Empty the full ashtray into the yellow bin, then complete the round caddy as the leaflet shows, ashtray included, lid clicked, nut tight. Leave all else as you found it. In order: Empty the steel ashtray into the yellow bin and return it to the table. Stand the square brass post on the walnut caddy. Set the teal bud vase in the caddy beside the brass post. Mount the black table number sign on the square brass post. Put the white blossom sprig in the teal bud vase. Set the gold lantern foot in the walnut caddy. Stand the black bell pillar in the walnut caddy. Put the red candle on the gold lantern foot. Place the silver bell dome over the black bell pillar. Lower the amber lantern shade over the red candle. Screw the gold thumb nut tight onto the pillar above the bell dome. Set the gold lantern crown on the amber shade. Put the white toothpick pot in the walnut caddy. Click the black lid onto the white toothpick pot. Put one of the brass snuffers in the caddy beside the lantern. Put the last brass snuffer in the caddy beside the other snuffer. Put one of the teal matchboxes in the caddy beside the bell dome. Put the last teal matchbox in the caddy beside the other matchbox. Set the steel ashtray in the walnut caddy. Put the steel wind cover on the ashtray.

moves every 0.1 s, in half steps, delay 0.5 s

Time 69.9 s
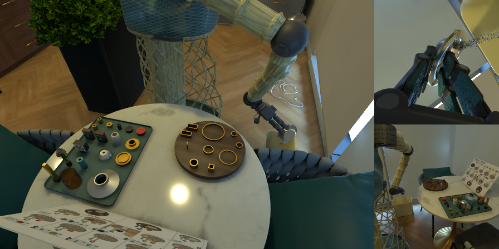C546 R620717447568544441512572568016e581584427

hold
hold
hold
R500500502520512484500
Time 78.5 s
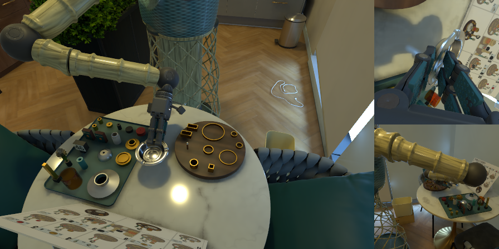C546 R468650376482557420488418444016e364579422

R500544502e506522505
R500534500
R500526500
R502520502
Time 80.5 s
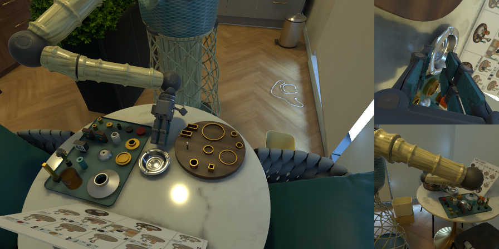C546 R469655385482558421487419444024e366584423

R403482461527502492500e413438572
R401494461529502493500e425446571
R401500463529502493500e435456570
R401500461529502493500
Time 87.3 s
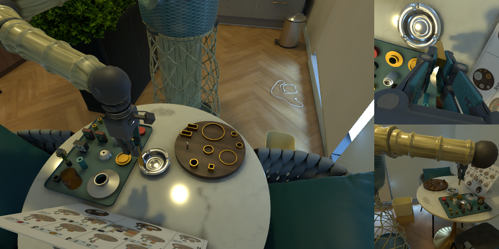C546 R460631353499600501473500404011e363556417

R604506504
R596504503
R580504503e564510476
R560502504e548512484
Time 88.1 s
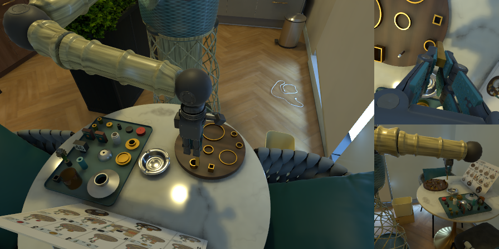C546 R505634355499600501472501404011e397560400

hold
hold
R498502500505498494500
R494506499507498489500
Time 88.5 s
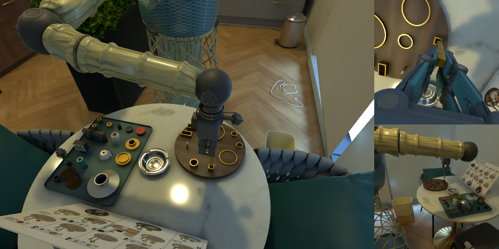C546 R512635355499600501472500404011e402561398

R490512497507500487500
R488516495507500487500
R490516495507500487500
R492512495507500487500
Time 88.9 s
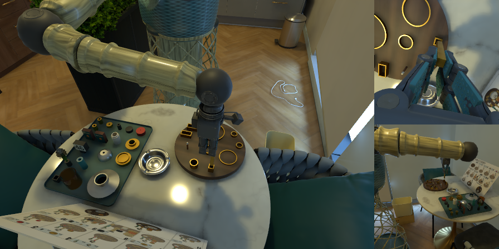C546 R512635355501600502473502404011e401561399

R494508497
R498506500
R500502500
R500500500500500500500
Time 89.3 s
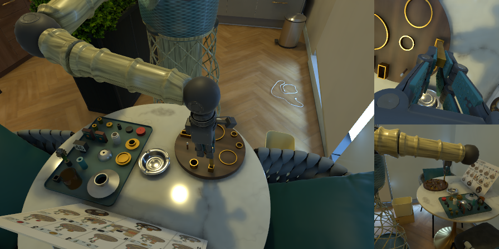C546 R510638354511599508474510404011e396565401

R496500500
hold
R504500502495500508500
R514500505490500517500
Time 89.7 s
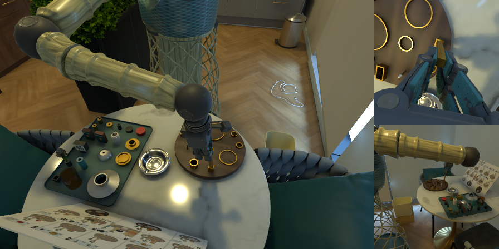C546 R509640354514599510474513404011e394566402

R519500510488500521500
R517502510490500519500
R510502505
hold
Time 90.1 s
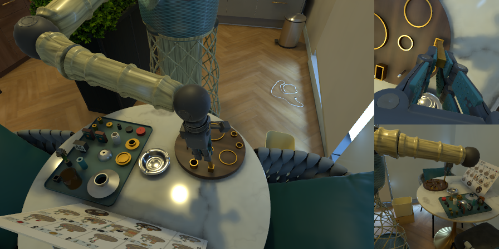C546 R508640354514599509474513404012e394567402

R500498500500500500500
hold
R502500500
R502504502
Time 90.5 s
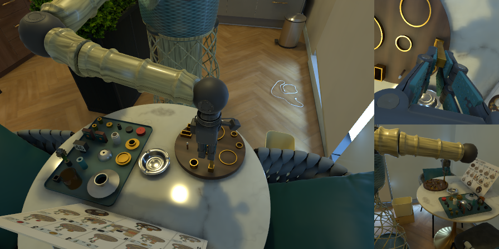C546 R512640355500600502473502404012e401563399

R502510502e500510502
R500516500e502516502
R500520500
R502516502
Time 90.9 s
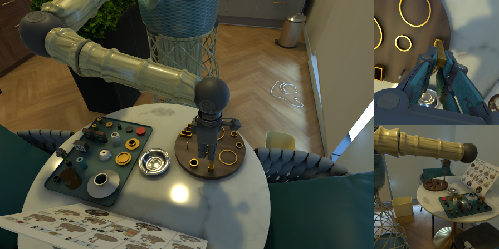C546 R512640355500600502473502404011e402563399

R502508502498500502500
hold
R500500500500500500510
R500500500500500500507
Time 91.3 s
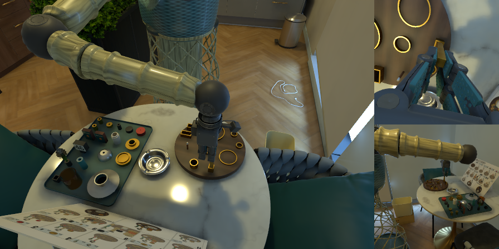C546 R512643355500600502473502404011e402565399

R500500500500500500500
hold
R500498500
R500484500
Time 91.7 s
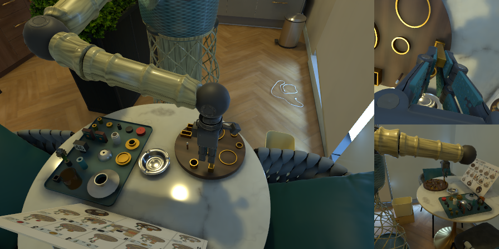C546 R512645356500600501473501404012e402566399

R500468500
R502448500
R496442502
R466456503e465482509
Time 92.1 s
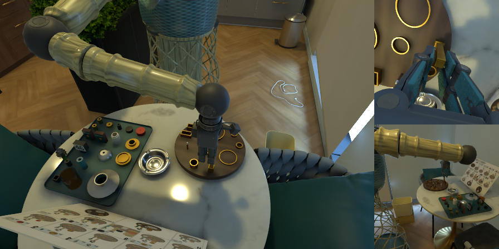C546 R512645355500600501473501404019e402566399

R431478506500500500515e440494521
R407500505
R399512507
R397518507
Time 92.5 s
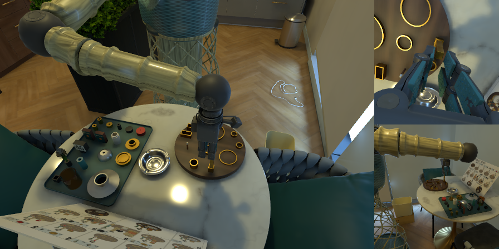C546 R512637355500600501473501404019e402562398

R397518507e418502545
R397518507e421504547
R397520507e425498547
R397518505e427496549
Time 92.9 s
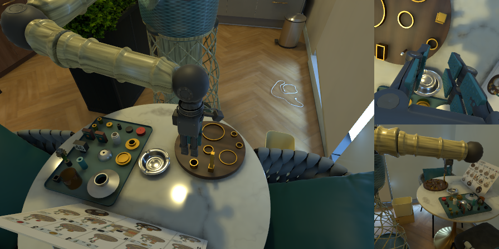C546 R493634357500600501473501404034e385559405

R395518506e429500554
R397518509
R399518507
R399518507
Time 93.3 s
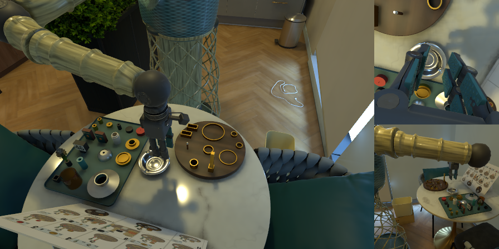C546 R471638358500600501473501404034e368559415

R399518507e443496557
R399518507e446500557
R397518507
R399518507
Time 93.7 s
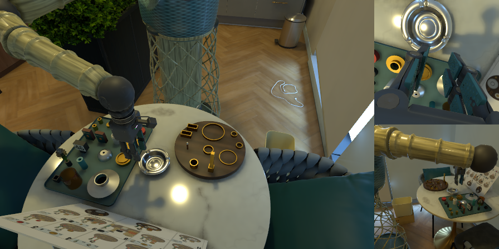C546 R448642359500600501473501404034e353558427

R399516505
R409514506
R421514505
R445510505
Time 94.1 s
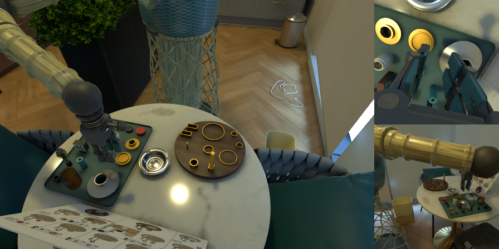C546 R429646361500600501473501404034e343557436

R464506503
R484500501
R496498500
R502498500
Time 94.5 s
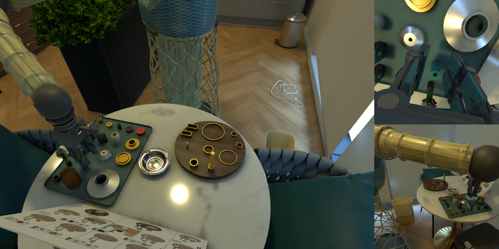C546 R406650362500600501473501404034e333554449

hold
R502500500
R502508500
R502520502e500512502
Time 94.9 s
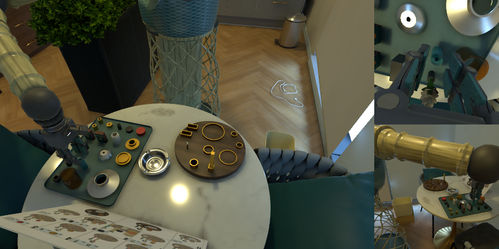C546 R401651362500600501473501404034e331554452

R502528502
R500534502
R502528500
R502520502
R500510502
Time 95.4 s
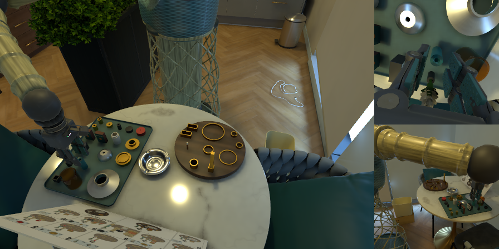C546 R401652362500600501473501404034e331554451

R500502500
hold
R502498500498500502480
hold
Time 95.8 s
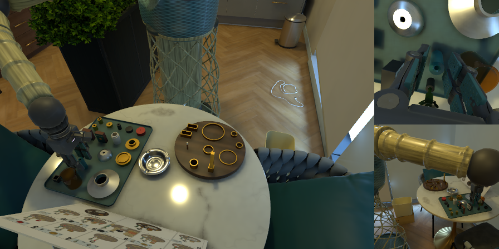C546 R401659362500600501473501404034e333557450

R502498502500500500500
hold
R500500500500500500493
hold
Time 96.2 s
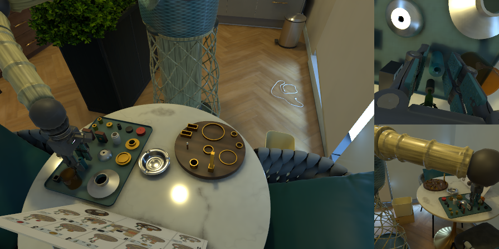C546 R401659362499600501473500404033e333557450

R500496500
R502484500
R506466501
R524450500500498500500
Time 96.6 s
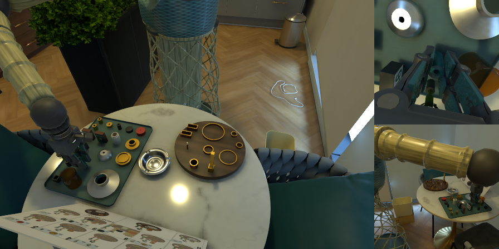C546 R401659362499600501473500404018e333557450

R548440498500496500500
R577450497502492500500
R597468497502490500500e532506455
R607484498500490500500e541516448
R607494498500490500500
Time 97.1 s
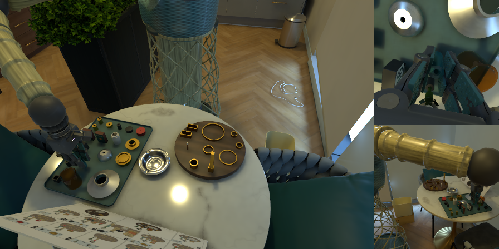C546 R402655362499600500473500404017e332555451

R609498498500488500500
R611498498500488500500
R611498498500490498500e560516441
R611498496500490498500e561516443
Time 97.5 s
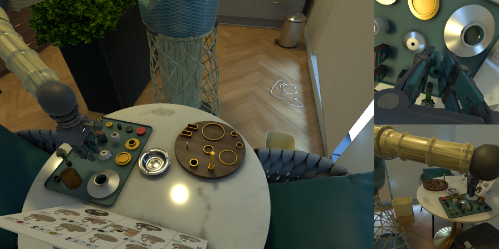C546 R419646362499600501479501402017e339556442

R609500498500490500500e568514442
R607498498498490500500e569514446
R609498496498488500500e571514448
R609498496500488500500e579514447
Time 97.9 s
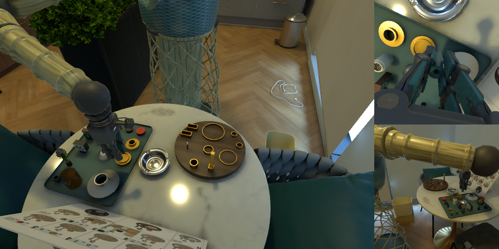C546 R442645361499600501487501401017e351558428

R607500498500490500500
R605500498500490498500
R597498499500490498500
R584498500498492500500e567508468
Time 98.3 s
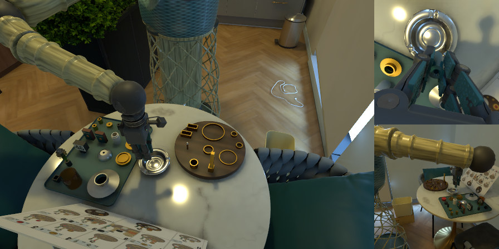C546 R466645360499600501495501400017e366561416

R562498500498494500500e550510479
R540500500
R518498500500498498500
R506498501
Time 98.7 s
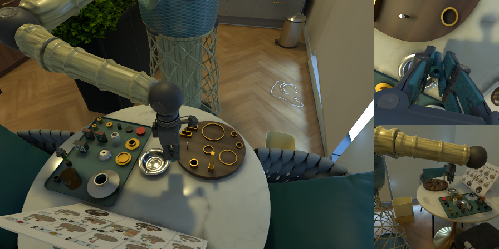C546 R489646359500600501503501400017e384563406

R500498500
hold
hold
hold
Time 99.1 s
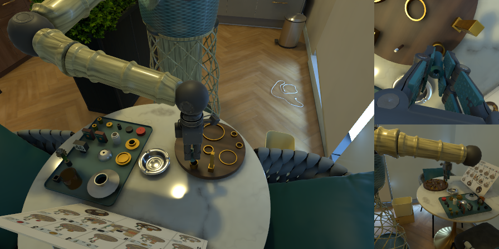C546 R500645359499600501507501400017e391564403

hold
R500500500
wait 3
R502502500499500508500
R504506500499500512500
R506510501499500510500
R504514502
R500512502
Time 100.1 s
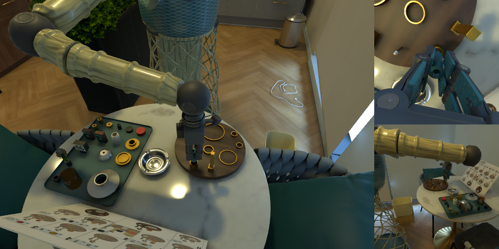C546 R501645359500600501507501400017e391564403

R498510502
R500508500
R502506500
R502504500
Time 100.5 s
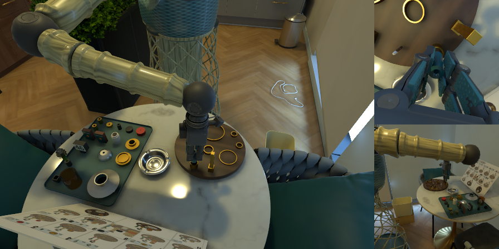C546 R502647359494600500507501400017e395564401

R500504500
R500504500
R500504500
hold
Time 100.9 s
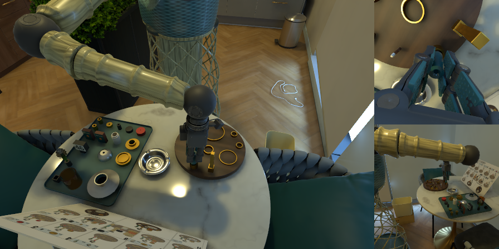C546 R501649359494600500507501400017e395565401

hold
R502500500
hold
hold
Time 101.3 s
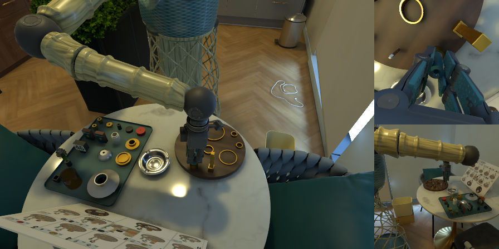C546 R501651359494600500507501400017e396566401

hold
R500504502
R500510502
R500516500
R500518500
R500514500
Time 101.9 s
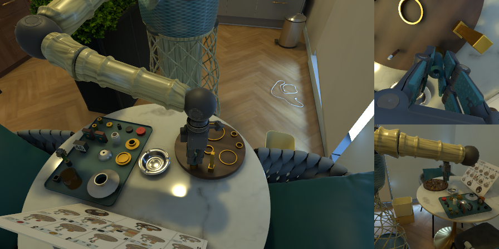C546 R501651359494600500507501400017e396566401

R502508500
hold
R500502502500500500510
hold
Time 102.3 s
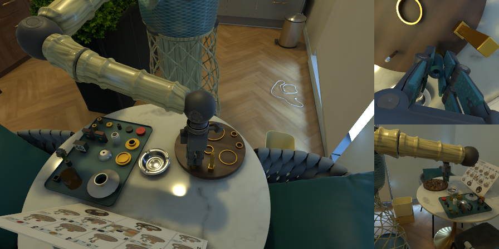C546 R501654359494600500507501400017e396567401

hold
hold
R502496500e498504502
R502484500e496500502
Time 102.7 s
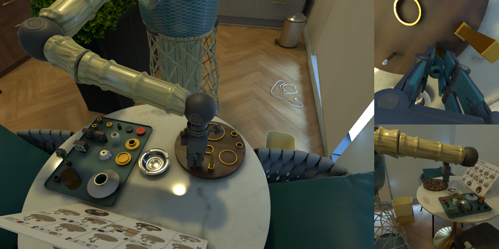C546 R501655359494600500507501400019e396567401

R500470500
R500450500
R494440503500498500500
R465448507500488500500
